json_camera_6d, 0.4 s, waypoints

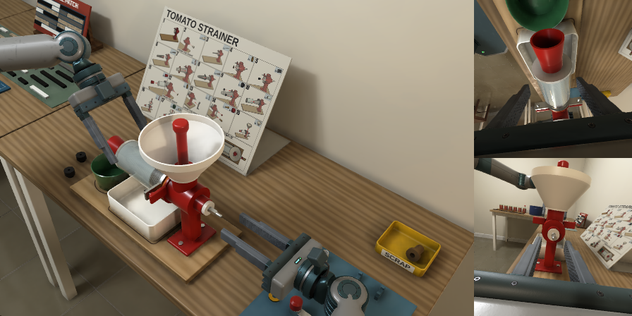R -2 142 962, -76 -43 49, 65 -48 58, 46. L -247 -24 1105, 47 86 17, 67 -48 57, 96. Base. Camera 888, 2 -76 -65
{"right": {"position": [-0.002, 0.142, 0.962], "rotation": [0.019, -0.762, -0.647, 0.654, -0.480, 0.584], "gripper": 0.046}, "left": {"position": [-0.247, -0.024, 1.105], "rotation": [-0.570, 0.155, 0.807, 0.671, -0.478, 0.566], "gripper": 0.096}, "base": [0.000, 0.000, 0.000]}

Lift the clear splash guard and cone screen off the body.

{"right": {"position": [-0.002, 0.142, 0.963], "rotation": [0.019, -0.761, -0.648, 0.655, -0.481, 0.583], "gripper": 0.046}, "left": {"position": [-0.214, 0.026, 1.107], "rotation": [-0.562, 0.202, 0.802, 0.657, -0.479, 0.582], "gripper": 0.096}, "base": [0.000, 0.000, 0.000]}
